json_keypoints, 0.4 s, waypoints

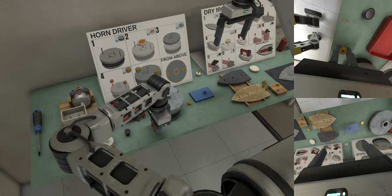R 506 -228 271, 0 0 -100, 0 100 0, 110. L 420 108 36, -1 0 -100, 100 1 -1, 22. Base. Camera 37 322 677, 61 -28 -74, -43 -90 -1
{"right": {"points": [506.0, -228.5, 391.1, 506.1, -293.5, 271.1, 506.1, -163.5, 271.1]}, "left": {"points": [420.4, 108.6, 155.8, 440.8, 108.6, 35.6, 398.5, 108.2, 35.9]}, "base": [0.0, 0.0, 0.000]}

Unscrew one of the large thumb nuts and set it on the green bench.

{"right": {"points": [506.0, -228.7, 390.8, 506.0, -293.7, 270.8, 506.0, -163.7, 270.8]}, "left": {"points": [419.8, 108.5, 135.2, 450.2, 107.2, 15.3, 389.9, 108.3, 15.2]}, "base": [-0.1, 0.0, 0.000]}
